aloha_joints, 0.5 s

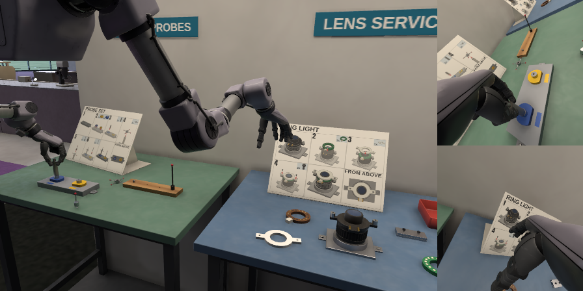R joints 18 18 88 4 -68 25, 584 -427 1120, 7 3 -100, 91 -41 5, 96, tips 15 -12 123, 26 105 124, 5 106 125, -16 106 122, -40 102 103. L joints -11 37 96 62 -56 -48, 388 411 980, 0 2 -100, -75 66 1, 9, tips 15 -35 124, 21 -59 125, 5 -59 126, -12 -42 56, -28 -40 51. Torso joints 716. Base. Camera -449 -623 1399, 90 34 -28, 36 -93 2
[-0.199, 0.653, 1.672, 1.090, -0.975, -0.832, 0.10, 0.015, -0.035, 0.124, 0.021, -0.059, 0.125, 0.005, -0.059, 0.126, -0.012, -0.042, 0.056, -0.028, -0.040, 0.051, 0.316, 0.315, 1.533, 0.071, -1.193, 0.443, 1.00, 0.015, -0.012, 0.123, 0.026, 0.105, 0.124, 0.005, 0.106, 0.125, -0.016, 0.106, 0.122, -0.040, 0.102, 0.103, 0.716, 0.000, 0.000, 0.000]

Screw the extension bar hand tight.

[0.128, 0.580, 1.347, 1.215, -1.591, -1.697, 0.00, 0.016, -0.051, 0.119, 0.021, -0.052, 0.122, 0.005, -0.050, 0.122, -0.012, -0.042, 0.056, -0.027, -0.040, 0.051, 0.313, 0.316, 1.536, 0.073, -1.193, 0.444, 1.00, 0.015, -0.012, 0.123, 0.026, 0.105, 0.124, 0.005, 0.106, 0.125, -0.016, 0.106, 0.122, -0.040, 0.102, 0.103, 0.716, 0.000, 0.000, 0.000]
